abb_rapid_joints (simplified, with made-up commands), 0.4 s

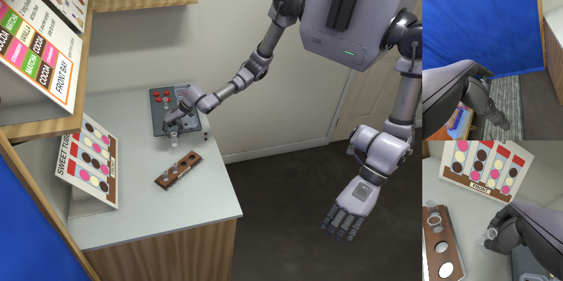R joints -4 19 89 -4 -55 56, 461 -443 114, 11 12 -99, 71 -71 -1, 20, tips 15 27 124, 22 63 125, 5 61 125, -12 43 56, -28 41 51. L joints 4 13 127 11 -93 8, 457 313 314, 0 0 -100, -100 0 0, 96, tips 15 12 123, 26 -105 124, 5 -106 125, -16 -106 122, -40 -102 103. Torso joints 779. Base. Camera 1023 394 1040, -50 -52 -70, -72 69 0
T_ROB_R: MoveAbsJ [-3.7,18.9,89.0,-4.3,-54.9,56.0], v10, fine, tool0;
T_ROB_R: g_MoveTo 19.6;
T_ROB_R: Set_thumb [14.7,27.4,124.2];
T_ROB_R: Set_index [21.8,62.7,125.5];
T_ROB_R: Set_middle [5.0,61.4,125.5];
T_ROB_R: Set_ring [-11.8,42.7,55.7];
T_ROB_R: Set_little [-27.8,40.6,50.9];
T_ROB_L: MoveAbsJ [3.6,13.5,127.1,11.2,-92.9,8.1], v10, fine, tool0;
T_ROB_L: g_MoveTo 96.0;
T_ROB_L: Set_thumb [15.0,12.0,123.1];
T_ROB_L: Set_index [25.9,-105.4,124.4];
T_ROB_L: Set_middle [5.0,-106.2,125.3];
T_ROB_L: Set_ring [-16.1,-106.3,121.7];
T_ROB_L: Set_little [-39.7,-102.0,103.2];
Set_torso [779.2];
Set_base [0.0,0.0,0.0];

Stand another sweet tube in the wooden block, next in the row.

T_ROB_R: MoveAbsJ [-1.2,7.9,89.1,-12.4,-55.6,55.3], v300, fine, tool0;
T_ROB_R: g_MoveTo 4.7;
T_ROB_R: Set_thumb [16.2,38.7,121.2];
T_ROB_R: Set_index [21.8,56.5,123.4];
T_ROB_R: Set_middle [5.0,56.9,123.4];
T_ROB_R: Set_ring [-11.6,42.3,56.0];
T_ROB_R: Set_little [-27.7,40.7,50.9];
T_ROB_L: MoveAbsJ [3.6,13.5,127.1,11.3,-92.9,8.1], v10, fine, tool0;
Set_base [0.0,-0.1,0.0];
